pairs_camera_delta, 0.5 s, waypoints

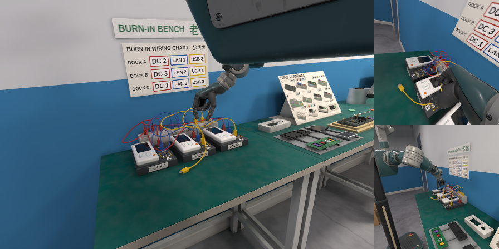R 58 -29 661, -14 99 7, -90 -16 42, 15, tips 15 26 124, 15 67 125, 6 44 74, -10 40 66, -22 40 59. Base. Camera 345, -7 -95 -31

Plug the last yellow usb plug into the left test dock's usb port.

position x=-36 y=+130 z=-50 rotation rx=-14.1 ry=+25.0 rz=+16.3 grip=-1 thumb thumb_x=-1 thumb_y=+1 thumb_z=+0 index index_x=-1 index_y=+1 index_z=+0 middle middle_x=+0 middle_y=+0 middle_z=+0 ring ring_x=+0 ring_y=+0 ring_z=+0 little little_x=+0 little_y=+0 little_z=+0 | base forward=+0 left=+0 turn_left=+0.0
